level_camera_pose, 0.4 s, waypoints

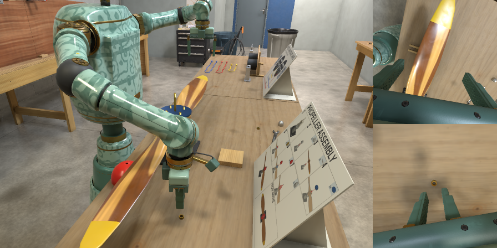R -15 504 553, 0 100 0, -5 0 -100, 26. L 75 264 1326, 0 100 0, 99 0 -12, 110. Base. Camera 1433, 0 44 90, 100 0 0
R496626388500600500495500400026 L519566582500600500599500488110 B500500500

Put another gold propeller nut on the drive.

R497640388500600500494500400026
